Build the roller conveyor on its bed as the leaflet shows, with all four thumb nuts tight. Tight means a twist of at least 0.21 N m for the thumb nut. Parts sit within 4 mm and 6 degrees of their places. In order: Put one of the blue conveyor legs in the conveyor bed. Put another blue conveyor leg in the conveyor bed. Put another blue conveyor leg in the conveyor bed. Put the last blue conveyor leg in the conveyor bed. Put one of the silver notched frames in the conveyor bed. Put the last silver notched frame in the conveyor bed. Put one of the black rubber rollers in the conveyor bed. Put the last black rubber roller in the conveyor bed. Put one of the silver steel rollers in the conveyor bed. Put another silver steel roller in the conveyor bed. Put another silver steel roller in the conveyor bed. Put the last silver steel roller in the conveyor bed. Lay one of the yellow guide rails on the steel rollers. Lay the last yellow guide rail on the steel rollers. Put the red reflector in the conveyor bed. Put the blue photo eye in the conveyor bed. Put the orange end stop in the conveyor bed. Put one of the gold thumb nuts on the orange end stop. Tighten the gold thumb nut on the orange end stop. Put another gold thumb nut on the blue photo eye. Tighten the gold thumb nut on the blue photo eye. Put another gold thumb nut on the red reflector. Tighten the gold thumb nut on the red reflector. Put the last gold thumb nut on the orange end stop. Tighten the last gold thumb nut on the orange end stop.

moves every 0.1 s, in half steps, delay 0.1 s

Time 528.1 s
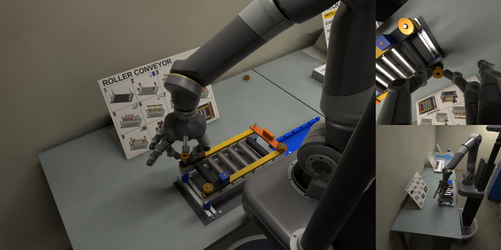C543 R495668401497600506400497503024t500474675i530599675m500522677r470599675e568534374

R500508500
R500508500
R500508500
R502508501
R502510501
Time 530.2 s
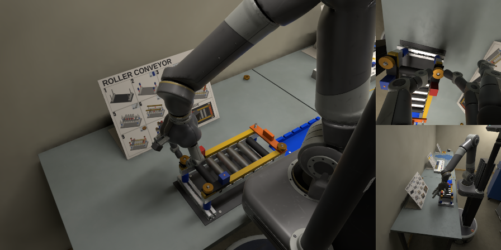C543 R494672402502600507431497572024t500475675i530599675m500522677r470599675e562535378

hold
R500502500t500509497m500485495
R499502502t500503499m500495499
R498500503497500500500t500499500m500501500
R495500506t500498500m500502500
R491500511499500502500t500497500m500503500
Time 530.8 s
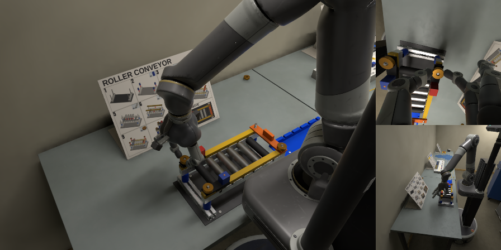C543 R494672402502600506431498573027t500472675i530599675m500523678r470599675e562535378

R488500516t500497500m500505500
R484500520498498503500t500489500i500512492m500513500r500512492
R481500521t500480499i500515491m500520500r500515491
R481500524499500504500t500472498i500516490m500525500r500516490
R483500522499500504500t500466497i500513490m500527500r500514490
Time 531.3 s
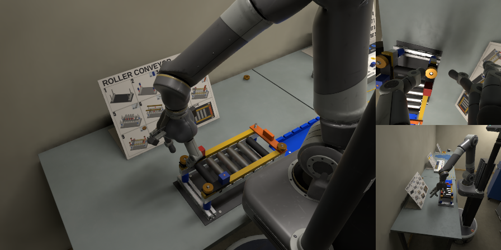C543 R490671406500600504431498572071t500449676i530614666m500543678r470614666e560536380

R485500519498500503500t500461495i500507494m500528500r500508494
R486500517498500503500t500472499i500508493m500528500r500505496
R486498517498500503500t500480501m500527500r500505496
R486498517t500492503i500508493m500521499
R486500515498500503500t500498503i500505496
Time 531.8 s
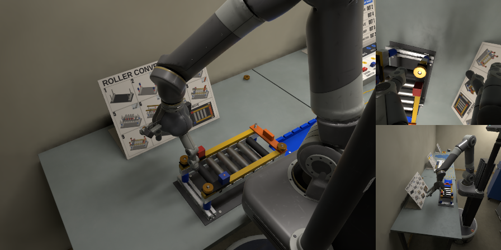C543 R486671411498600502431498572152t500409675i530622659m500587678r470623658e557537384

R487500513t500499501
Rt500498500i500500499
hold
R500500500
hold
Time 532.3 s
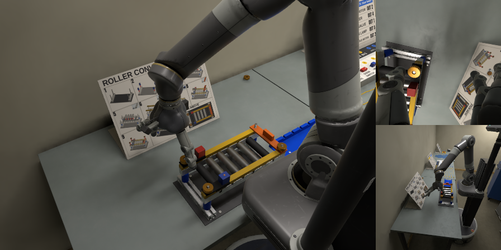C543 R485671413497600501431498572152t500407676i530624657m500591678r470624657e556537385

R497500500
R484500498i500500501
R470500497
R466498501i500500501
R469498507
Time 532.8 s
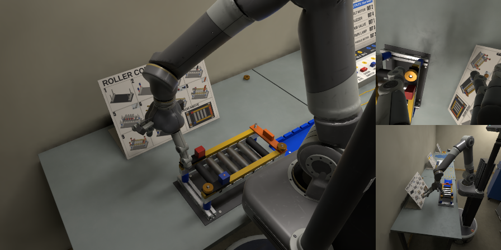C543 R479671413497600501431498572152t500406675i530625657m500591678r470625657e553539386

R475500513
R476500517t500502501i500501499
R481500521t500504502i500502498
R487500526
R495500529t500505502
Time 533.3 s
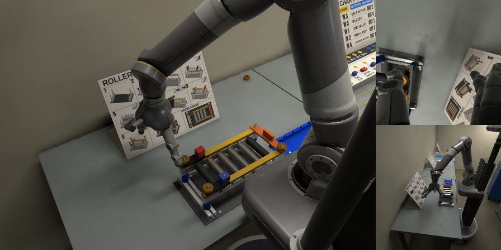C543 R473671417497600501432498573152t500405675i530623659m500591678r470625657e548541389

R501500531
R509500530t500503501
R519502528
R525502520
R526500513t500498499
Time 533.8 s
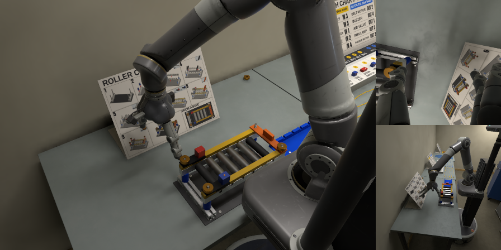C543 R475671424497600500432498573152t500411677i530623659m500591678r470625657e549541392

R525500507t500496499
R527502501t500495498
R529502492t500493497
R528502484t500492496
R520500478t500491496
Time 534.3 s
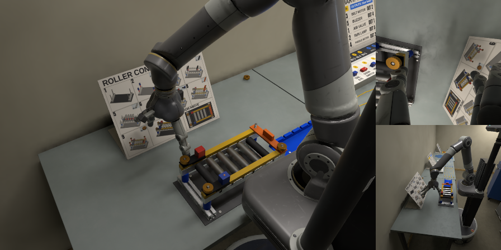C543 R482671424497600501431497572152t500412678i530623659m500591678r470625657e553539390

R515500474t500490496
R508500471t500491496
R503500467t500493497
R493498469t500497498
R487498475t500501500
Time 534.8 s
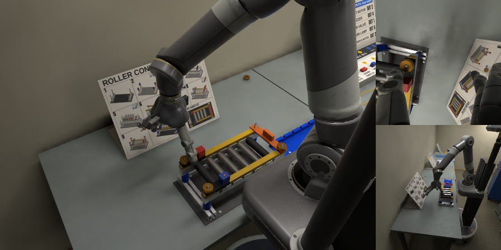C543 R484671417497600501431497572152t500401673i530623659m500591678r470625657e555538386

R482500481t500505502
R478502486
R475500493t500504502
R473500502t500505502
R474500510t500505503
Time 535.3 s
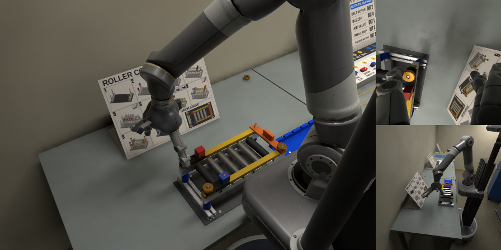C543 R478671414497600501431498572152t500403674i530623659m500591678r470625657e552539387

R475500516t500506503
R480502522t500508504
R486502527t500509504
R494502531t500509504
R502500530
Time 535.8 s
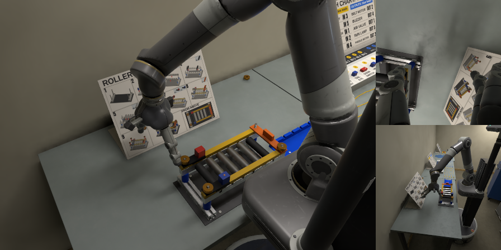C543 R473672418497600500432498574152t500409677i530623659m500591678r470625657e548541390

R511500529
R517500526t500501500
R520500520t500498499
R523500513t500496498
R525500507t500495498
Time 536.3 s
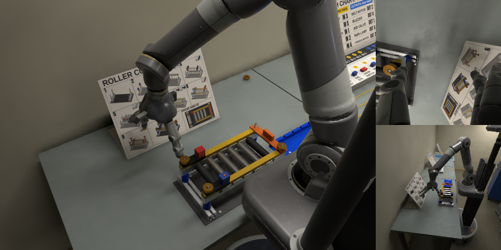C543 R477671424497600501431497573152t500412678i530623659m500591678r470625657e550541392

R528500499
R529500492t500493497
R527500485t500492496
R519500479t500491496
R515500474t500491496
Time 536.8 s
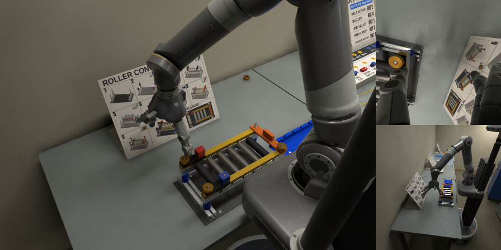C543 R483672423497600501431497572152t500410677i530623659m500591678r470625657e554539389

R508498471t500492496
R500498467
R492500468
R490500474t500499500
R493500487t500501501
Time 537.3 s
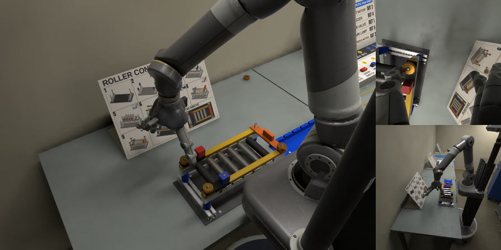C543 R483671415497600501431497572152t500402673i530623659m500591678r470625657e555538386

Rt500504502
Rt500505503
Rt500504502
R498500499t500504502
R489500494
R479502491t500504502
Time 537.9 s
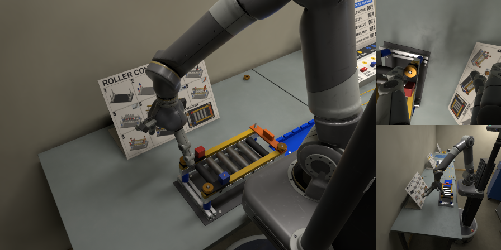C543 R482671414497600501431498572152t500405675i530623659m500591678r470625657e554538386

R472502496
R472500503t500505502
R474500510t500506502
R478500516
R483500522t500507503
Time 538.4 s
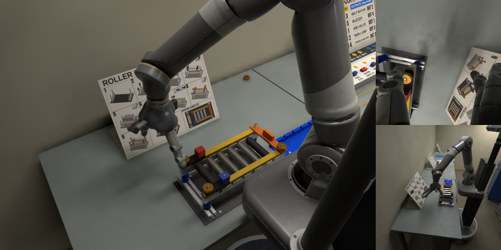C543 R475671414498600500432498573152t500405675i530623659m500591678r470625657e550540388

R488500529t500507503
R494500531
R501502531
R511502529
R519502528t500501500
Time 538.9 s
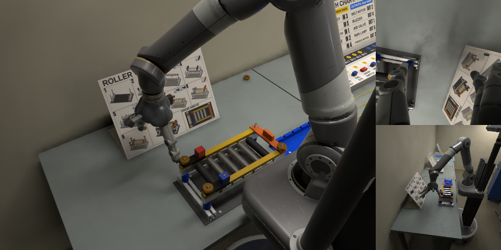C543 R473671421497600500432498573152t500412678i530623659m500591678r470625657e548541391

R523500523t500498500
R522498514t500497499
R523500506t500496498
R527500498t500495498
R526500493t500493497
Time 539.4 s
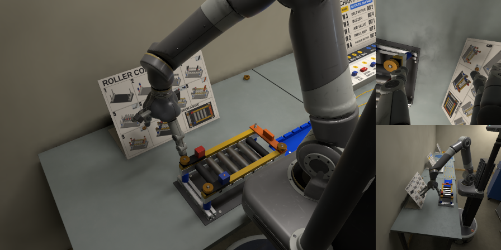C543 R479671425497600501431497573152t500414678i530623659m500591678r470625657e551540391

R527500485t500491496
R520500478t500491496
R514500473t500490496
R508500471t500491496
R501500470
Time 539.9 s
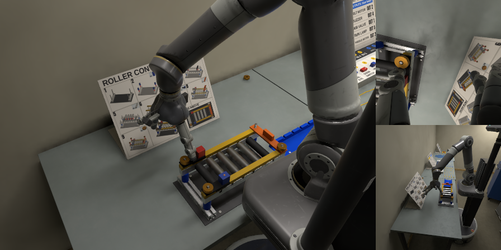C543 R485671420497600501430497572152t500403674i530623659m500591678r470625657e555538387

R492500471t500499499
R487500475t500502501
R482500481t500504502
R477500487t500504502
R475500496t500504502
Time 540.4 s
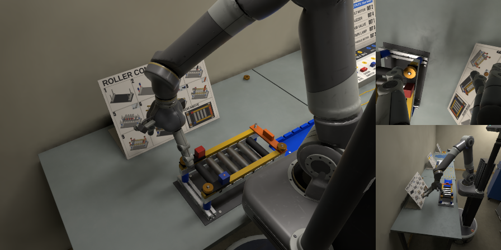C543 R481671414497600501431498572152t500404674i530623659m500591678r470625657e553538387

R472500503t500505502
R473500509
R476500514t500507503
R483500522t500507503
R486502527t500507503
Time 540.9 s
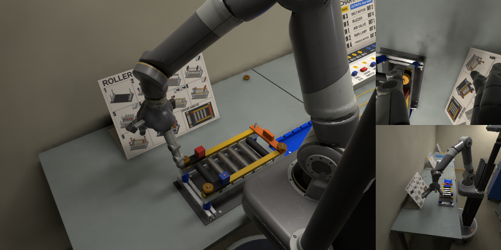C543 R474671416497600500432498573152t500405675i530623659m500591678r470625657e549541389

R494502531t500507503
R504500531
R511500529
R517502526t500501500
R521502522t500498499
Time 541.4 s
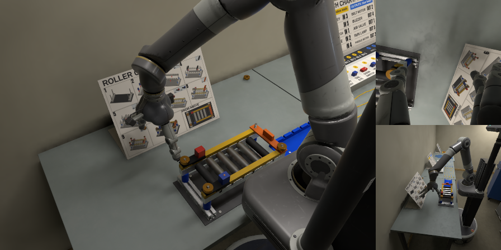C543 R475672423497600500432498573152t500412678i530623659m500591678r470625657e548541392

R522498514t500496499
R525498507t500495498
R527500501t500495498
R529502492t500493497
R528504484t500492496
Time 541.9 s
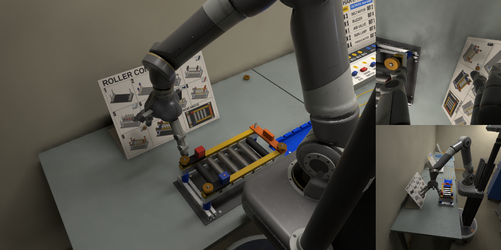C543 R481672425497600501431497572152t500412678i530623659m500591678r470625657e552540391

R522502479t500492496
R517500472t500492496
R509500469t500493497
R503500467t500494498
R497500468t500497499
